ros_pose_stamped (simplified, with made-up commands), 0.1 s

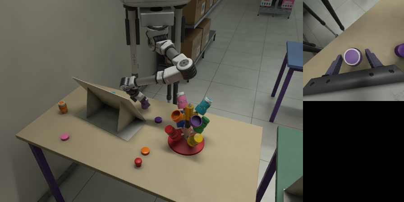R 422 -103 48, -30 48 -83, 85 52 -1, 70. Base. Camera 1608 -149 926, -80 6 -59, 9 100 -2
pose: {position: {x: 0.4218, y: -0.1034, z: 0.0483}, orientation: {x: -0.469, y: -0.833, z: -0.141, w: 0.257}}
gripper: {position: 0.0700}
base: {forward: 0.0000, left: 0.0000, turn_left: 0.000}

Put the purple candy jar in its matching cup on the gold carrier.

pose: {position: {x: 0.4217, y: -0.1036, z: 0.0458}, orientation: {x: -0.469, y: -0.834, z: -0.140, w: 0.256}}
base: {forward: -0.0001, left: 0.0000, turn_left: 0.000}
